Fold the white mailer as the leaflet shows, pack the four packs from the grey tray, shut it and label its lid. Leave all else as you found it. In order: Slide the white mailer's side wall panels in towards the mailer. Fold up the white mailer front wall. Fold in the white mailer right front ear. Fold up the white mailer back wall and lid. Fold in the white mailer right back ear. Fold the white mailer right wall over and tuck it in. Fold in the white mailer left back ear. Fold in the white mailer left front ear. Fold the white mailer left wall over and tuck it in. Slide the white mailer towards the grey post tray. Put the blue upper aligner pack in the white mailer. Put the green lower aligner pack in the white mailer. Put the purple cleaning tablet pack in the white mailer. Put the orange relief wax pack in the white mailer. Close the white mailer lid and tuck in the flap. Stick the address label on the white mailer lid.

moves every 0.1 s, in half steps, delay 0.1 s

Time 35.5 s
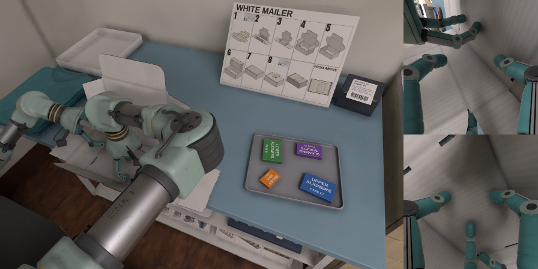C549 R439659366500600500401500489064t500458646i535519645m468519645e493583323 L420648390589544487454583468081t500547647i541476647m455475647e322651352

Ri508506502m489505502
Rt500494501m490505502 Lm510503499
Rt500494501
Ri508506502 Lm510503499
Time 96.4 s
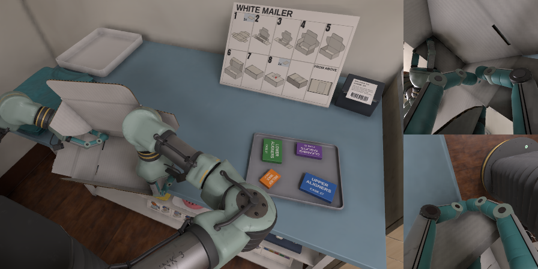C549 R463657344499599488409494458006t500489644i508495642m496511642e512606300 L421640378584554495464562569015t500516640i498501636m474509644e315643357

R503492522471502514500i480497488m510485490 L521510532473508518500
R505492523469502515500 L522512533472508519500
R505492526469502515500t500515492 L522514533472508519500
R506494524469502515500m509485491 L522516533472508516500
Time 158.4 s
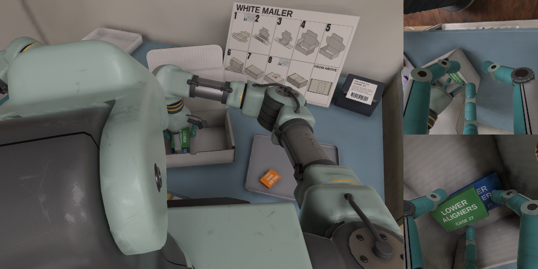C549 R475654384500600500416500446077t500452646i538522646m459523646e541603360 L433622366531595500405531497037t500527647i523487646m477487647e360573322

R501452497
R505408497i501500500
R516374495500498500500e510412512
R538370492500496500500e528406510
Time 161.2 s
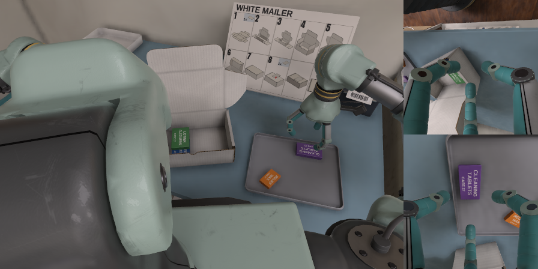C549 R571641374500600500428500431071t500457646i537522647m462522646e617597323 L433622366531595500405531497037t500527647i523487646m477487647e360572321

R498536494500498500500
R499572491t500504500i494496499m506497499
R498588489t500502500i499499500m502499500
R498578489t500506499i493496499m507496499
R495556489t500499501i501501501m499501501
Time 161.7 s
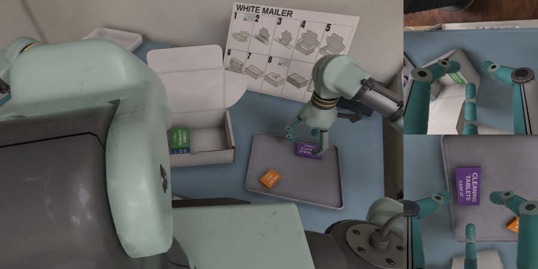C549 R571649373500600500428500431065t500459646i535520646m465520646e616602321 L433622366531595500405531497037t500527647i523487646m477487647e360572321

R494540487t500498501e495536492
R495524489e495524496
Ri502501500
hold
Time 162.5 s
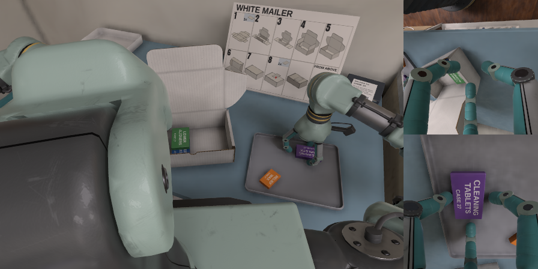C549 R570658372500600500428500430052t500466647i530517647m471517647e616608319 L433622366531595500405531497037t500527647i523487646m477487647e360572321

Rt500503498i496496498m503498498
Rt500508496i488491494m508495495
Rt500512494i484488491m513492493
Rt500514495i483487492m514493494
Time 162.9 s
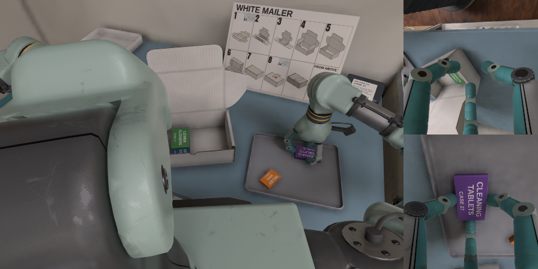C549 R570658372500600500428500430046t500468647i527518647m475514646e616608319 L433622366531595500405531497037t500527647i523487646m477487647e360572321

Rt500515494i483487492
hold
Rt500514495
Ri484486492
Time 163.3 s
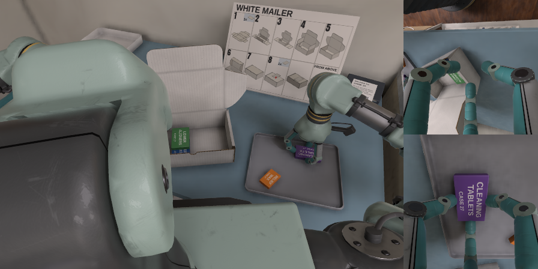C549 R570658372500600500428500430045t500469646i527517646m476514645e616608319 L433622366531595500405531497037t500527647i523487646m477487647e360572321

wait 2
R490456499500506500500
R474418500500516500500
R445392503500536500500i484485492
R417390504500558500500
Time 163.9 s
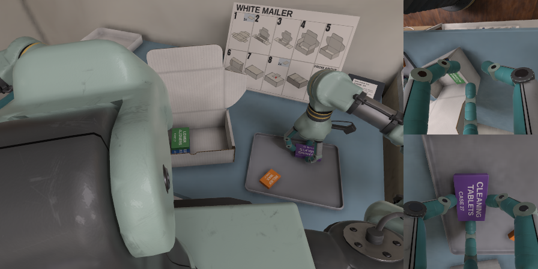C549 R569654372500600500427500432045t500469646i527517646m476514645e616605321 L433622366531595500405531497037t500527647i523487646m477487647e360572321

R397400508500572500500
R387408507500580500500
R380418507500580500500
R373428507500580500500
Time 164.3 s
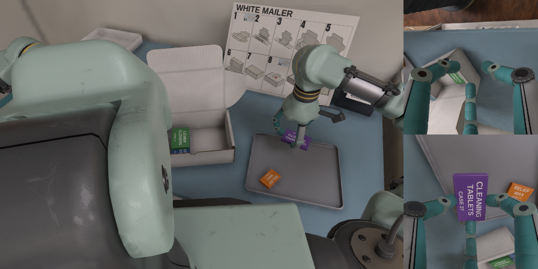C549 R553637373500600500407500464044t500469646i527517646m476514645e608590334 L433622366531595500405531497037t500527647i523487646m477487647e360572321

R366442507498578501500i484484492m513494495e406432583
R361458507498576501500e397444580
R362484509500574500500e395466574
R366506511500572500500
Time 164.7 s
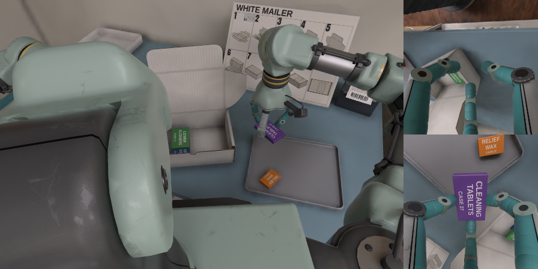C549 R536629375500600500400500499044t500468646i528516646m477514645e598581344 L433622366531595500405531497037t500527647i523487646m477487647e360572321

R367524520501564502500
R367530527501552502500
R368526539501536502500t500515495m511494496
R371522544501524502500
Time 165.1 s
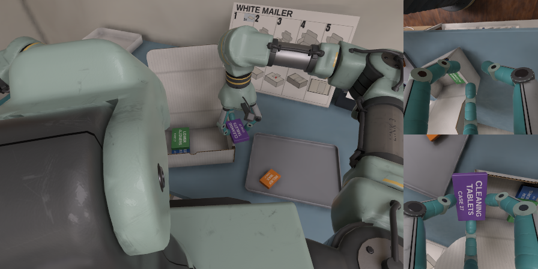C549 R512632378500600499407500536044t500468646i528516646m477514645e576578356 L433622366531595500405531497037t500527647i523487646m477487647e360572321

R390540541501516502500
R417572530501510502500e413562524 Le502500503
R453604519501506502500e447590511
R478620507e474604500
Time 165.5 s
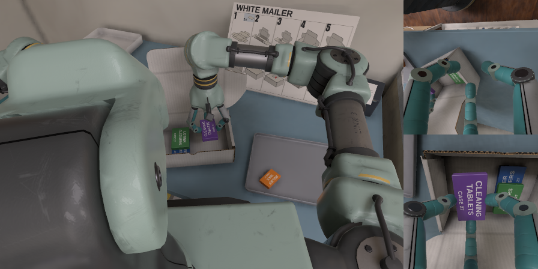C549 R495639385500600499411501545044t500468646i528516646m477514645e561584361 L432622366531595500405531497037t500527647i523487646m477487647e360572321

R496608501e489592495
R501586497e491574494
R501552497
Rt500512496i487489494m508495497
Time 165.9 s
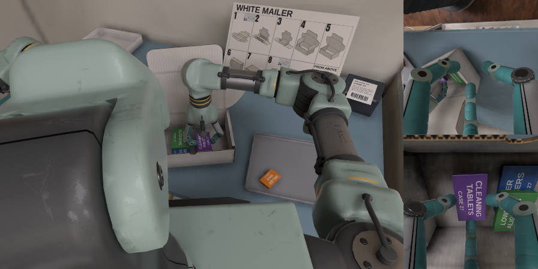C549 R494654386500600499411500546044t500468646i528516646m477514645e560595360 L433622366531595500405531497037t500527647i523487646m477487647e360572321

R501508497t500504499i496496499m503498499
Rt500499500i501500500m499500500
Rt500498500i501501500m498501500
Rt500497500i502501500m497502500
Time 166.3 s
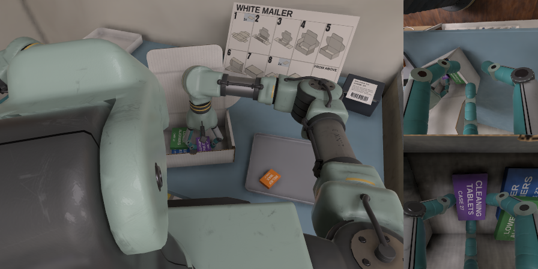C549 R493658385499600500411500545048t500466646i530517647m476514645e559598360 L433622366531595500405531497037t500527647i523487646m477487647e360572321

Rt500496500i503502500m496502500
Rt500494500i506503500m492505501
Rt500496500i504503500m492504501
Rm494503501
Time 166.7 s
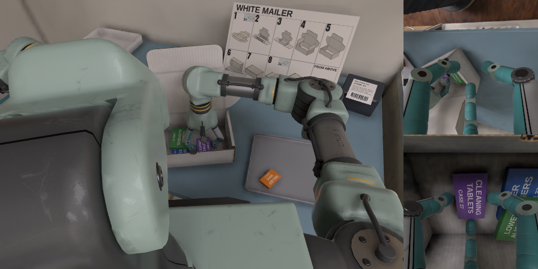C549 R494658385499600500411500545059t500461646i534519647m470518646e559598360 L433622366531595500405531497037t500527647i523487646m477487647e360572321

hold
R502490499m498501500
R502452499
R502410499
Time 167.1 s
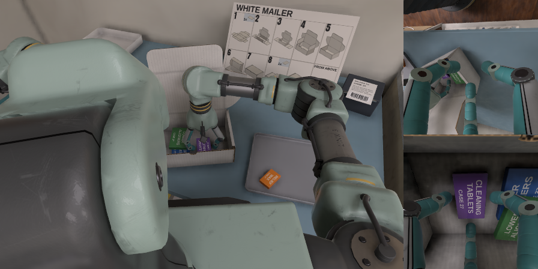C549 R494658385499600500411500545064t500460646i535520647m466520646e560598360 L433622366531595500405531497037t500527647i523487646m477487647e360572321

R502372499
R511362495500498500500
R541384483500492500500
R578418466500484500500e572448482
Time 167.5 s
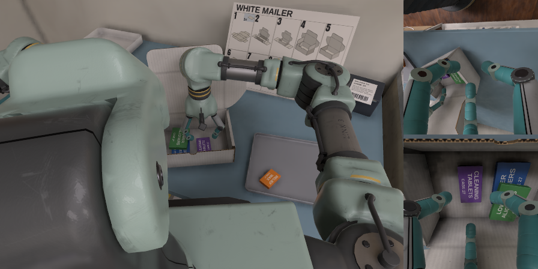C549 R494643386499600500411499545065t500460646i535520647m465520646e560586361 L433622366531595500405531497037t500527647i523487646m477487647e360572321

R610454449500480500500e606478469
R627474438500478500500i499499500e621500459
R630478429t500504499i495497499m505497499
R626474422499490498500t500502500i498499500m502499500
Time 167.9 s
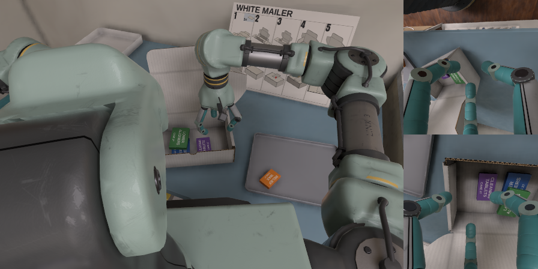C549 R509632379499600501407499536064t500460646i535520647m465520646e579579355 L433622366531595500405531497037t500527647i523487646m477487647e360572321

R620472417499498498500t500504499i495497499m505497499
R615474413499502498500t500499501i500500501m499500501
R605502409499502498500t500499501m499500501
R593536408497498499500
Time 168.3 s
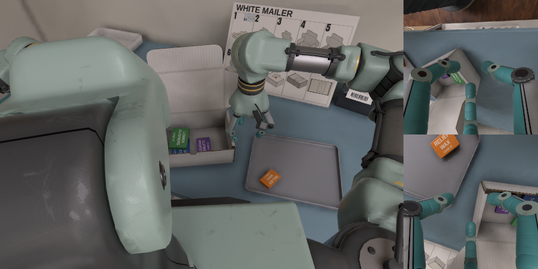C549 R525629368499600501406499534056t500463646i531518646m469518646e593576347 L433622366531595500405531497037t500527647i523487646m477487647e360572321

R572568405497494499500i501500500
R551584407498492501500
R529566428500492500500 L502498499
hold
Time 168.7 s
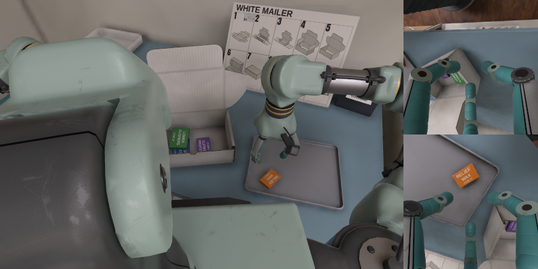C549 R539638353499600500405499532060t500462647i532519647m467519647e608584335 L433622366531595500405531497037t500527647i523487646m477487647e360572321

R504514481
hold
R501500497
Re498510501
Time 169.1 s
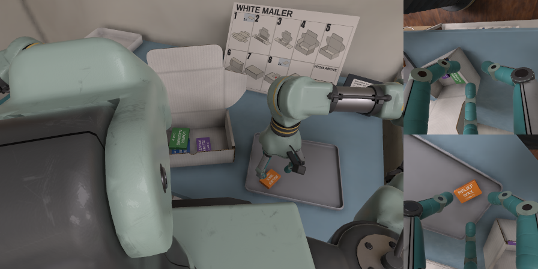C549 R540642349499600500405499530060t500462647i533519647m467519647e608585334 L433622366531595500405531497037t500527647i523487646m477487647e360572321

hold
hold
hold
hold
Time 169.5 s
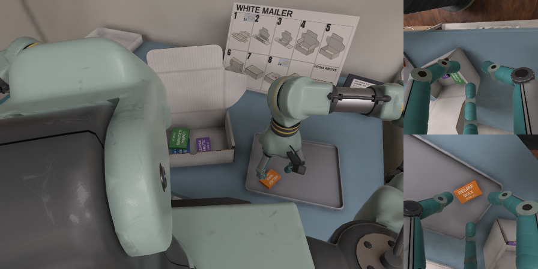C549 R540642349500600500405500530060t500462647i533519647m467519647e609586334 L433622366531595500405531497037t500527647i523487646m477487647e360572322

R497530499
R493560500
R493580500
R493576500500502500500
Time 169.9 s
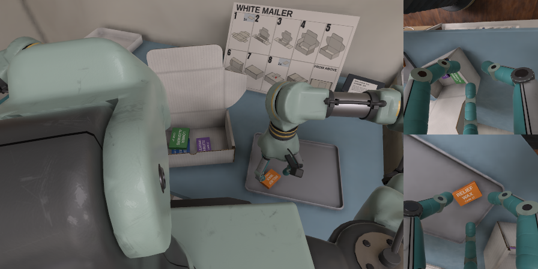C549 R539647349500600500405500530060t500462647i533519647m467519647e608588334 L433622366531595501405531497037t500527647i523487646m477487647e360572321

R497564499
R499552498
R501536497500500500500
hold
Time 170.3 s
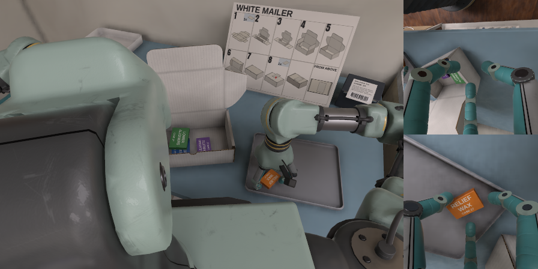C549 R539657350500600500405500531060t500462647i533519647m467519647e607597334 L433622366531595500405531497037t500527647i523487646m477487647e360572321

hold
Rt500505500i496498500m504498500
Rt500513500i489494500m511494500
Rt500513500
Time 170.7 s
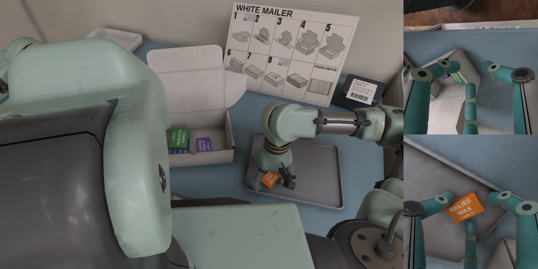C549 R539659350500600500405500531055t500465647i531518647m469518647e607598334 L433622366531595501405531497037t500527647i523487646m477487647e360572321

Rt500513500i489494500m511494500
Rt500501500m505497500
Rt500506497i493496497m508495496
Rt500512494i486492492m515490492
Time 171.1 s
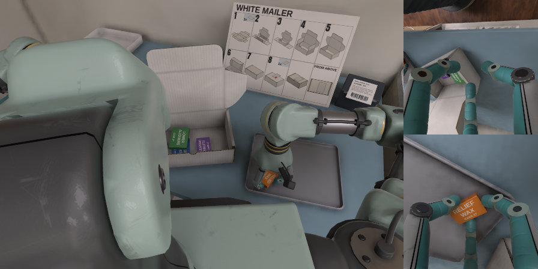C549 R539658350500600500405500531037t500473647i521512647m476514647e607598334 L433622366531595500405531497037t500527647i523487646m477487647e360572322

Rt500517492i484491490m519488489
Ri487492493m517487491
Rt500513495i490494496m513488493
Rt500510496i493496497m510489495
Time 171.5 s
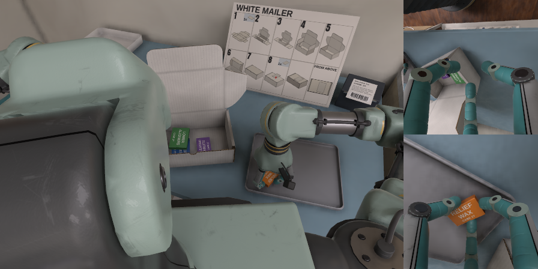C549 R539659349500600500405500531033t500475646i519511645m478514646e607598334 L433622366531595500405531497037t500527647i523487646m477487647e360572322

R501490497
R497452502500494500500
R494406509500484500500t500511496m510488495
R484370523500464500500e484416530
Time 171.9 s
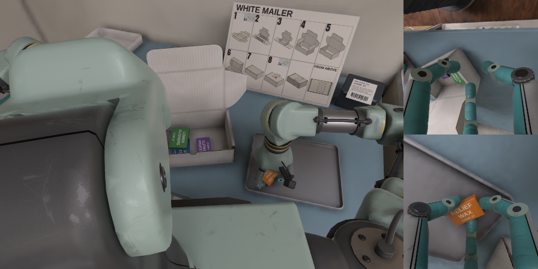C549 R539656350500600499405500530033t500474646i519511645m478514646e607598334 L433622366531595500405531497037t500527647i523487646m477487647e360572322

R471356536500444500500e469412540
R456360550500428500500t500512496i493495497m512488494e451422549 Le502502503
R444374563500420500500t500514495i491494496m514486492
R428414580500422500500t500515494i490493495m515485491
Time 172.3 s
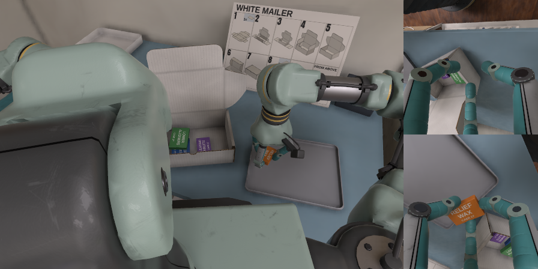C549 R534635355500600500400500502033t500474646i519511645m477513646e604585339 L433622366531595500405531497037t500527647i523487646m477487647e360572321

R416458594500426500500t500516493i489492494m516484490
R404502599500436500500i490493495
R395528595502444499500
R383534584503456501500e370558561
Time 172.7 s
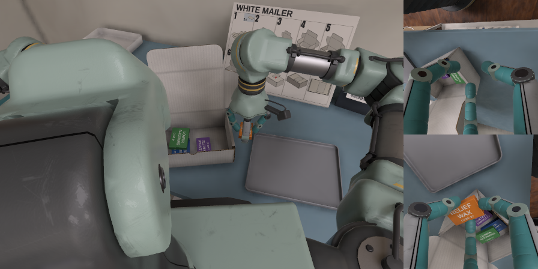C549 R519629371500600499408500461033t500474646i518511645m477513646e586582352 L433622366531595500405531497037t500527647i523487646m477487647e360572322

R372530572503466501500e361552555
R370532557503478501500
R379546546503486501500
R413580531503492501500i491493496m516484490
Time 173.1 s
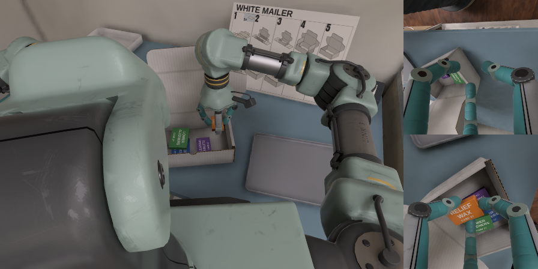C549 R502634381500600499415500448033t500474646i518511645m477513646e570588358 L433622366531595500405531497037t500527647i523487646m477487647e360572321

R452610517
R483614507e477606487
R499596498i492494496m515483490e489592483
R502560496
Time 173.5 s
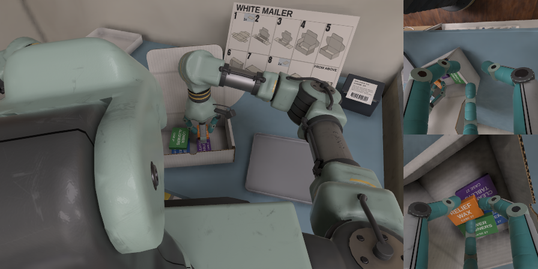C549 R494651385500600499416500445033t500474646i518510645m477513646e558603359 L433622366531595500405531497037t500527647i523487646m477487647e360572322

Rt500510496i497497499m510490495
Rt500504499i499499500m503496499
Rt500499500i501500500m500501500
Rt500498500i501501500m498501500
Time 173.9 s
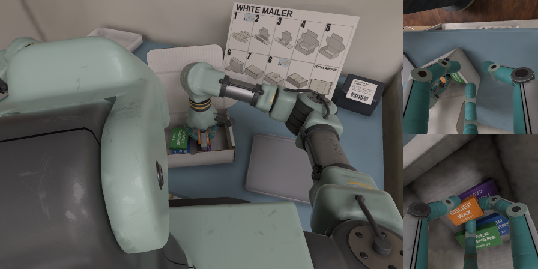C549 R494655384500600500416500445034t500473647i519511645m476513646e558607358 L433622366531595501405531497037t500527647i523487646m477487647e360572321

Rt500497500i503502500m498501500
Rt500497500i504502500m497501500
Rt500494500i508505501m494503500
Ri508505501m496502500
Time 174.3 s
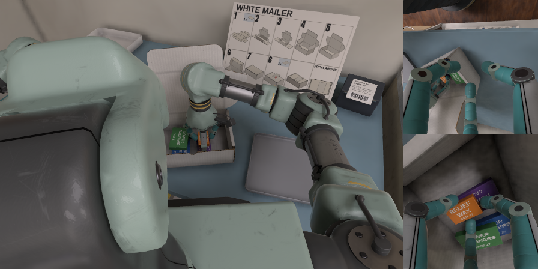C549 R494655384500600500416500446042t500469647i522513645m474515646e558607358 L433622366531595500405531497037t500527647i523487646m477487647e360572321

hold
Rm499501500
R502490499i502501500
R502456499
